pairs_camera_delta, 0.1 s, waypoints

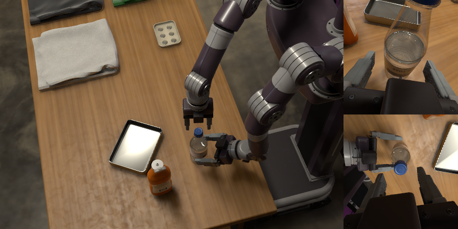R 88 34 1652, 5 56 82, -100 4 3, 60. L 116 127 1792, -78 4 62, 34 -80 49, 94. Camera 1668, -5 -53 -85

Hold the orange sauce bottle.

R: position x=-12 y=-4 z=-10 rotation rx=-3.0 ry=+1.7 rz=+2.8 grip=+8 | L: position x=+22 y=+1 z=-18 rotation rx=-0.1 ry=+0.1 rz=+0.5
